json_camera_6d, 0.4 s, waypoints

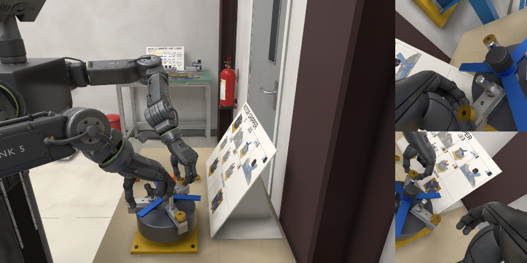R -99 137 547, 1 93 38, 90 -17 40, 51, tips 13 7 104, 20 71 105, 5 71 105, -8 34 55, -18 33 50. L -42 140 781, 1 93 38, -76 -24 61, 19, tips 12 -22 105, 19 -54 105, 5 -53 105, -9 -36 47, -18 -35 43. Base. Camera 542, -1 -93 -38
{"right": {"position": [-0.099, 0.137, 0.547], "rotation": [-0.436, -0.335, 0.835, 0.900, -0.172, 0.401], "gripper": 0.051, "thumb": [0.013, 0.007, 0.104], "index": [0.020, 0.071, 0.105], "middle": [0.005, 0.071, 0.105], "ring": [-0.008, 0.034, 0.055], "little": [-0.018, 0.033, 0.050]}, "left": {"position": [-0.042, 0.140, 0.781], "rotation": [-0.650, 0.294, -0.700, -0.759, -0.235, 0.607], "gripper": 0.019, "thumb": [0.012, -0.022, 0.105], "index": [0.019, -0.054, 0.105], "middle": [0.005, -0.053, 0.105], "ring": [-0.009, -0.036, 0.047], "little": [-0.018, -0.035, 0.043]}, "base": [0.000, 0.000, 0.000]}

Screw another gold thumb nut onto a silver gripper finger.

{"right": {"position": [-0.098, 0.137, 0.547], "rotation": [-0.436, -0.335, 0.835, 0.900, -0.171, 0.401], "gripper": 0.051, "thumb": [0.012, 0.007, 0.104], "index": [0.020, 0.070, 0.105], "middle": [0.005, 0.071, 0.104], "ring": [-0.008, 0.034, 0.055], "little": [-0.018, 0.033, 0.050]}, "left": {"position": [-0.041, 0.140, 0.782], "rotation": [-0.770, 0.248, -0.588, -0.638, -0.284, 0.716], "gripper": 0.004, "thumb": [0.012, -0.040, 0.099], "index": [0.018, -0.046, 0.103], "middle": [0.004, -0.045, 0.102], "ring": [-0.009, -0.035, 0.047], "little": [-0.018, -0.035, 0.043]}, "base": [0.000, 0.000, 0.000]}
